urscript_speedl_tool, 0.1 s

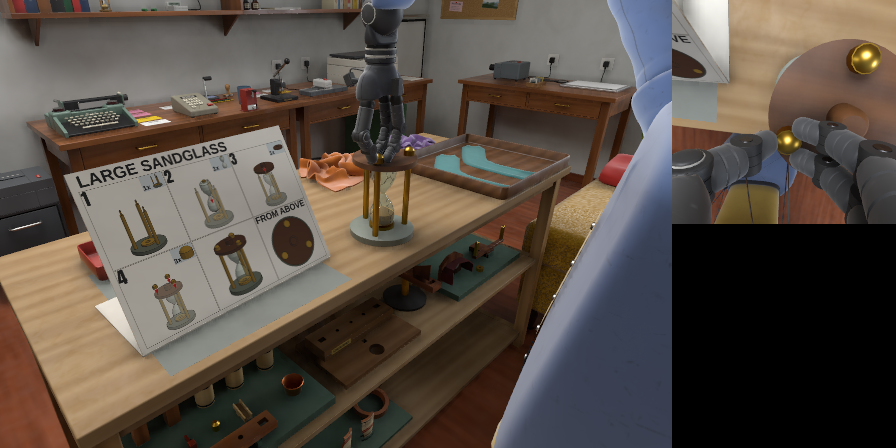R 85 277 906, 0 100 0, 68 0 73, 11, tips 0 -17 176, 15 16 178, -15 16 178. Base. Camera 493, 0 44 90, 100 1 0

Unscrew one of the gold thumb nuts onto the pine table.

speedl(in_tool([-0.015, 0.003, -0.010, -0.01, 0.01, -1.39]), a=5)
rq_move(255)
set_thumb([0.000, 0.000, 0.000])
set_index([0.000, 0.000, 0.000])
set_middle([0.000, 0.000, 0.000])
set_base([0.000, 0.000, 0.00])
